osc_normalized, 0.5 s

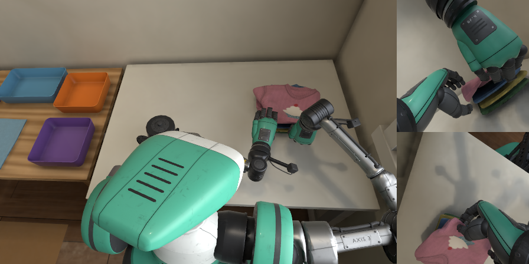R 540 -316 880, 81 -6 -58, -58 5 -81, 1, tips 18 42 123, 20 59 126, 4 57 125, -13 51 121, -28 53 109. L 536 -195 876, 74 -6 -67, -66 6 -75, 52, tips 15 -13 125, 21 -80 125, 4 -80 126, -12 -81 121, -27 -82 110. Base. Camera -11 -117 1642, 52 18 -84, 20 -98 -9

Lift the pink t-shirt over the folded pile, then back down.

[0.000, 0.000, 0.000, 0.000, 0.000, 0.000, 1.00, 0.000, 0.000, 0.000, 0.000, 0.000, 0.000, 0.000, 0.000, 0.000, 0.000, 0.000, 0.000, 0.000, 0.000, 0.000, 0.076, -0.012, -0.028, 0.002, 0.002, -0.012, -0.09, 0.000, 0.000, 0.000, 0.000, 0.000, 0.000, 0.000, 0.000, 0.000, 0.000, 0.000, 0.000, 0.000, 0.000, 0.000, 0.000, 0.000, 0.000]
